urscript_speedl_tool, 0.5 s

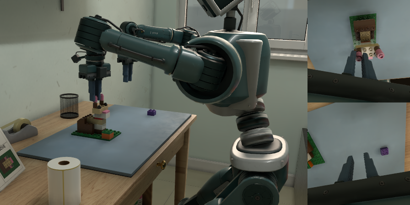R -103 261 1509, -1 100 0, 37 0 93, 25. L -201 289 1254, 0 100 0, 64 0 77, 15. Base. Camera 449, 1 23 97, 100 -4 0

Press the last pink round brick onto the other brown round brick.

speedl(in_tool([0.000, 0.000, 0.000, 0.00, 0.00, 0.00]), a=5) # right
rq_move(198) # right
speedl(in_tool([0.000, -0.002, 0.014, 0.00, 0.00, 0.00]), a=5) # left
rq_move(255) # left
set_base([0.000, 0.000, 0.000])
